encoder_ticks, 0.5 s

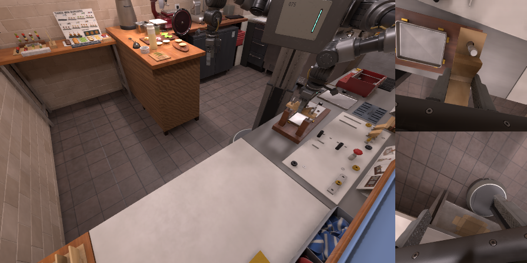R joints 120 51 -124 125 -71 10 -135, 431 -350 1186, 0 0 -100, -91 -42 0, 110. L joints 97 27 -125 130 -61 -14 86, 376 212 1049, -1 1 -100, 98 -19 -1, 35. Torso joints 939. Base. Camera 1270 210 1580, -56 -43 -71, -62 79 0
3417,2627,632,3468,1238,2157,514,110,3157,2350,622,3522,1355,1891,3030,35,939,0,0,2048

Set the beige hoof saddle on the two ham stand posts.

3417,2627,632,3469,1238,2157,514,110,3106,2345,612,3485,1368,1853,2994,0,939,0,0,2048
